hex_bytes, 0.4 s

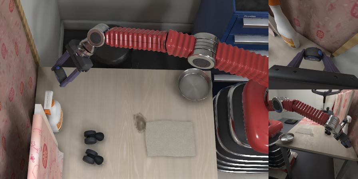R -233 1715 751, -62 71 -34, -48 0 88, 72. Camera 1800, 4 93 38, 100 -5 0

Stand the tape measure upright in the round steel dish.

71769C5C08B580D73D845
